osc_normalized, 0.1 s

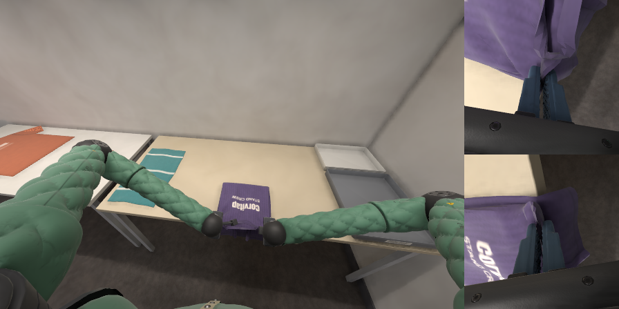R 496 -109 36, 42 1 -91, -91 -1 -42, 5. L 496 126 35, 42 -1 -91, -91 0 -42, 6. Base. Camera 147 11 823, 75 10 -66, 13 -99 0

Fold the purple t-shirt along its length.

[-0.006, -0.002, -0.001, -0.001, 0.004, 0.000, 0.92, -0.005, 0.001, 0.001, 0.000, 0.000, 0.000, 0.87, 0.000, 0.000, 0.000]
